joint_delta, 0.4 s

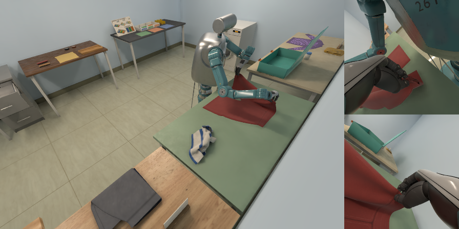R joints 33 35 19 79 76 -81 -56, 562 -412 913, 31 27 -91, 70 58 41, 1, tips 18 41 123, 24 57 125, 5 57 125. L joints 63 5 -60 112 78 -90 -25, 298 -84 949, 0 0 -100, 48 88 0, 0, tips 19 -40 123, 25 -54 125, 5 -51 124. Torso joints 270. Base. Camera 154 -1609 1745, -26 70 -67, 96 29 -7

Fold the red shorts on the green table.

R502498496500497502502499t500522490i496482492m500491495 L500501500500500500500500t500475489i494517491m500507496 B499499500
